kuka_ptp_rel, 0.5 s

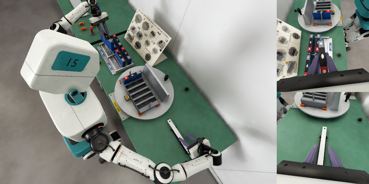R joints 87 64 -100 46 -48 89 -106, 495 -476 72, 7 57 -82, 99 -11 0, 44. L joints 88 69 -68 68 -68 106 -80, 470 435 212, 3 -49 -87, -100 -6 0, 27. Torso joints 319. Base. Camera 106 -384 1096, 30 31 -90, 81 -59 6

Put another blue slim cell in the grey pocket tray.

R: PTP_REL {A1 -0.20, A2 -0.15, A3 -0.02, A4 -0.24, A5 0.09, A6 -0.06, A7 -0.17}
L: PTP_REL {A1 3.88, A2 3.82, A3 0.01, A4 26.60, A5 0.21, A6 -13.92, A7 39.77}
L: GRIP(0.0)
SET_torso({t1 1.2})
